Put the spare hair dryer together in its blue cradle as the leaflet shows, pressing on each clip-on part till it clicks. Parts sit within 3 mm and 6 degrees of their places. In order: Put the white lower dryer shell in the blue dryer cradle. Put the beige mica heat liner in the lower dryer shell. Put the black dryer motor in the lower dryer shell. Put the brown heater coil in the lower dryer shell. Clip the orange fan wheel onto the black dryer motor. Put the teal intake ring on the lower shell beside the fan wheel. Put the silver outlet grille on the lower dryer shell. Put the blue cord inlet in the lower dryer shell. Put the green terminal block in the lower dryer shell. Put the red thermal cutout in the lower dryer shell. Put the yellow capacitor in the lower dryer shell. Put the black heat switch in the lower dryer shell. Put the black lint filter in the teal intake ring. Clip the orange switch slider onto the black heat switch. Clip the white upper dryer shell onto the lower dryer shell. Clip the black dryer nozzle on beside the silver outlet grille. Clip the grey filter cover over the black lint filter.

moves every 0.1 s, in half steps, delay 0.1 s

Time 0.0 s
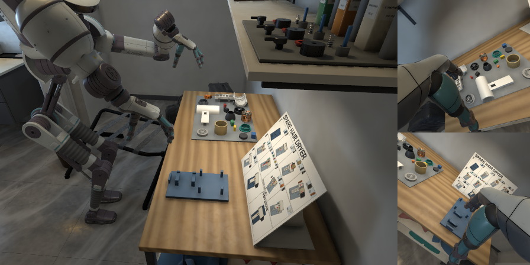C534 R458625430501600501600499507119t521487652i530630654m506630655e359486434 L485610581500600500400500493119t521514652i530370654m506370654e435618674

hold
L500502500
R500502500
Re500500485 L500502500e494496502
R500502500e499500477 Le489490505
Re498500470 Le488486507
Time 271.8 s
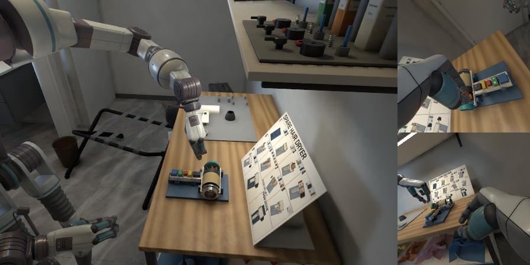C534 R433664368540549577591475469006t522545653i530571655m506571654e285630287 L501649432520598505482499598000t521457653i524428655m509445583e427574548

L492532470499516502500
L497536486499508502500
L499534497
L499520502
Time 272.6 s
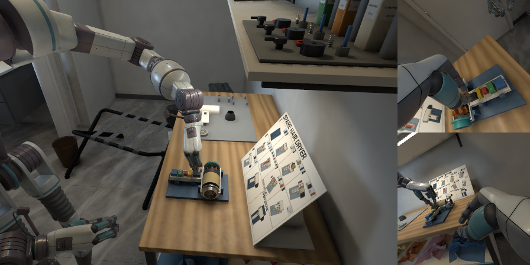C534 R433664368540549577591475469006t522545653i530571655m506571654e285630287 L499657425520598501495500600000t522457654i524428655m509445583e429583543

L500502500500506500500
L499504502500512500500
L499506502502514501500
L500506500502512501500
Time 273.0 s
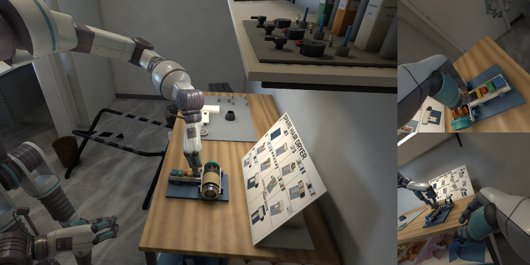C534 R433664368540549577591475469006t522545653i530571655m506571654e285630287 L499658425520598500501500600000t522457654i524428655m509445583e430583543

L500506500502508501500
L499504502502506501500
hold
L500500500
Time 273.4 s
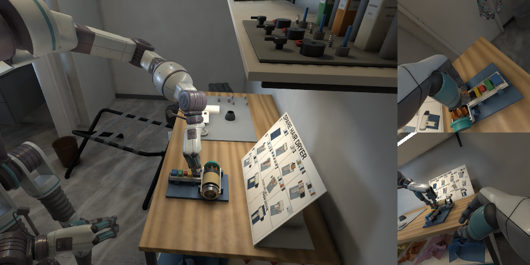C534 R433664368540549577591475469006t522545653i530571655m506571654e285630287 L499659425520598500506499600000t522457654i524428655m509445583e431584542

hold
hold
L502500501500498500500
hold
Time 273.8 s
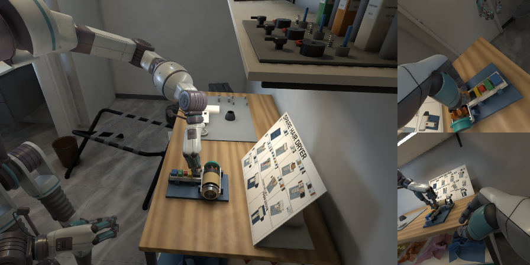C534 R433664368540549577591475469006t522545653i530571655m506571654e285630287 L499659425519598500507498600000t522457654i524428655m509445583e431584542

L502500501500498500500
L500502500
L500504500
L500508500
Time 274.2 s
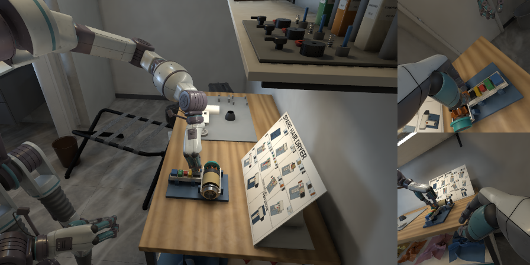C534 R433664368540549577591475469006t522545653i530571655m506571654e285630287 L499659425519598500505499600000t522457654i524428655m509445583e431584542

L500510500
L500510500
hold
hold
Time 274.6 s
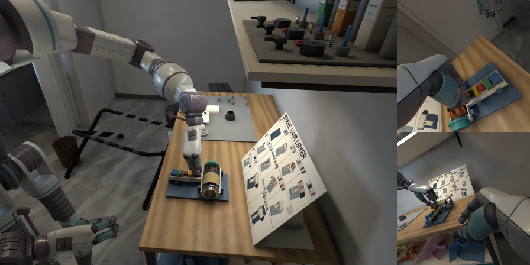C534 R433664368540549577591475469006t522545653i530571655m506571654e285630287 L499661426519598500505498600000t522457654i524428655m509445583e430585542

hold
Lt501493498i501506499
Lt501488496i501511497
L500506500501498498500t502484495i502515495m500500498
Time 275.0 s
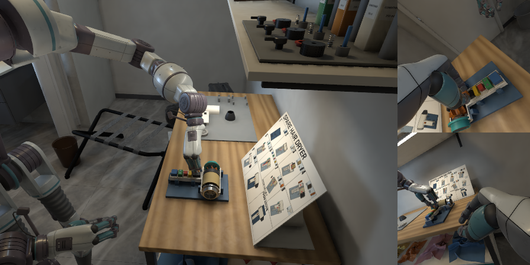C534 R433664368540549577591475469006t522545653i530571655m506571654e285630287 L499661425519598500505498600000t522457654i525428655m509445583e430585542

L500510500499496497500m500500497
L500512500t502484495i503516494m500499497
L500514500498498499500
L500514500
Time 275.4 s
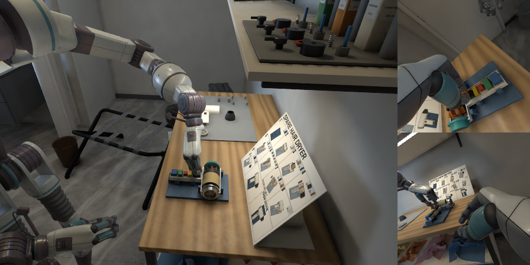C534 R433664368540549577591475469006t522545653i530571655m506571654e285630287 L499661425521598500504499600000t522455653i524429655m509445580e430585542

L501512503500498500500
hold
hold
hold
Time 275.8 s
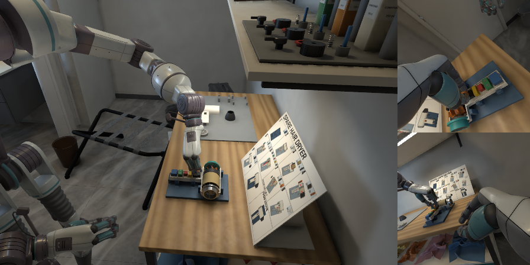C534 R433664368540549577591475469006t522545653i530571655m506571654e285630287 L499661425521598500502499600000t521455653i525429655m509444580e430585542

L502506501
L502500501
L502496501
L502494501
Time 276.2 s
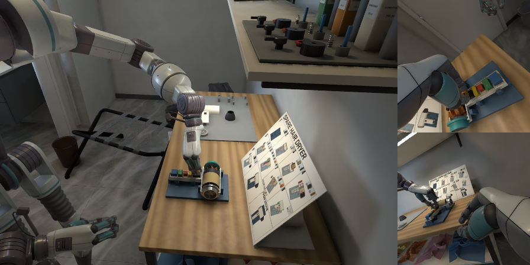C534 R433664368540549577592475469006t522545653i530571655m506571654e285630287 L499661425521598500502499600000t521455653i525429655m509444580e430585542

L500494500
hold
hold
hold
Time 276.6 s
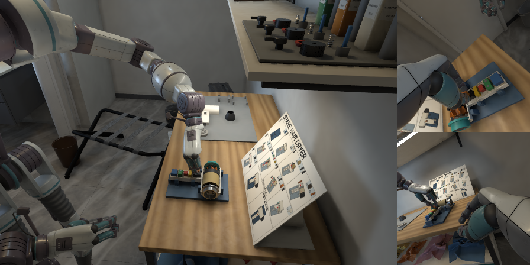C534 R433664368540549577591475469006t522545653i530571655m506571654e285630287 L499660425521598500502499600000t521455653i525429655m509444580e430584542

L502504501
L500506500
L499508502t504484495i502515495m500500499
L499506502t503488496i501511496
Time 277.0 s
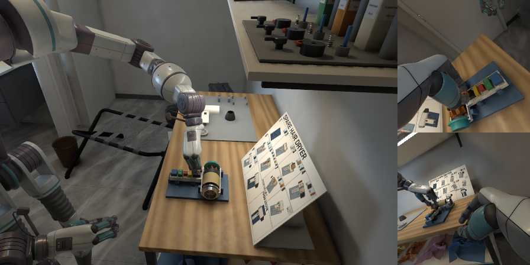C534 R433664368540549577591475469006t522545653i530571655m506571654e285630287 L499661425521598500502499600000t521455653i525429655m509444580e430585542

Lt501496499i501504499
L500504500t500501500i501500500m500500501
Li500499500
hold
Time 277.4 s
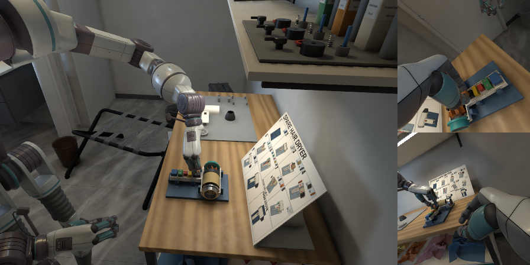C534 R433664368540549577591475469006t522545653i530571655m506571654e285630287 L499661425521598500502499600000t521457653i525428655m509444579e429585542

Lt500501500i500499500
Lt500503500i500497500
Lt500507500i499493500m500500502
Lt500507500i498492500m500503505
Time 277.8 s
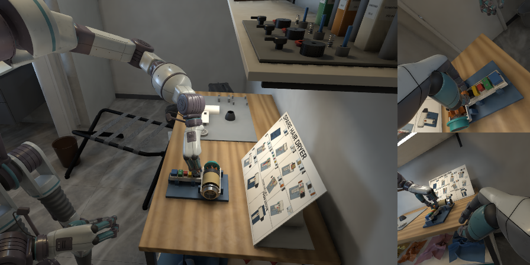C534 R433664368540549577591475469006t522545653i530571655m506571654e285630287 L499662425521598500502499600003t521459653i525427655m509444580e430585542

Lt500505500m500501505
Lt500502500i499498500m500503506
Lm500502505
Lm500502505
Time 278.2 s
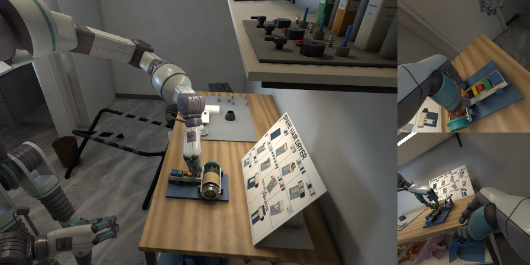C534 R433664368540549577591475469006t522545653i530571655m506571654e285630287 L499662425521598500502499600012t521465653i523419655m509446586e430585542

Lm500500503
Lm500499502
Lm500499502
Lm500499502
